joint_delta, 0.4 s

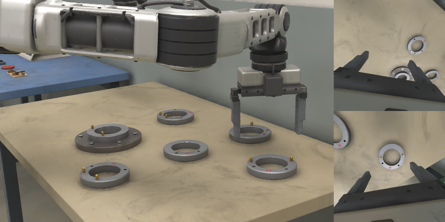R joints 81 61 -83 83 -94 88 -33, 485 -378 92, 0 0 -100, 82 -57 0, 110. L joints 96 31 -91 75 -85 94 -128, 535 174 178, 0 0 -100, 15 -99 0, 110. Torso joints 433. Base. Camera -257 -1039 420, 58 77 -28, 79 -61 -4

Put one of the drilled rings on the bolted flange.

R489487497483495487496500 L500500500500500500500500
